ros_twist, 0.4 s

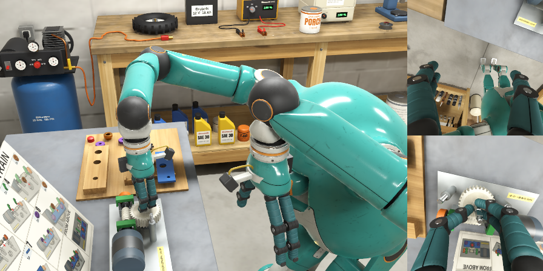R 513 -62 74, 0 6 -100, -3 100 6, 3, tips 0 -11 145, 12 7 146, -12 11 147. L 394 266 228, 0 0 -100, 0 -100 0, 126, tips 0 75 145, 12 -74 147, -12 -74 147. Base. Camera 716 741 742, -35 -79 -51, -91 41 -1

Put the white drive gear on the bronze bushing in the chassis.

right_twist: {linear: {x: 0.000, y: 0.000, z: 0.000}, angular: {x: 0.00, y: 0.00, z: 0.00}}
right_gripper: {position: 0.019}
right_thumb: {thumb_x: 0.000, thumb_y: -0.006, thumb_z: 0.000}
right_index: {index_x: 0.000, index_y: 0.009, index_z: 0.000}
right_middle: {middle_x: 0.000, middle_y: 0.007, middle_z: -0.001}
left_twist: {linear: {x: 0.000, y: 0.000, z: 0.000}, angular: {x: 0.00, y: 0.00, z: 0.00}}
left_gripper: {position: 0.126}
left_thumb: {thumb_x: 0.000, thumb_y: 0.000, thumb_z: 0.000}
left_index: {index_x: 0.000, index_y: 0.000, index_z: 0.000}
left_middle: {middle_x: 0.000, middle_y: 0.000, middle_z: 0.000}
cmd_vel: {linear: {x: 0.000, y: 0.000}, angular: {z: 0.000}}
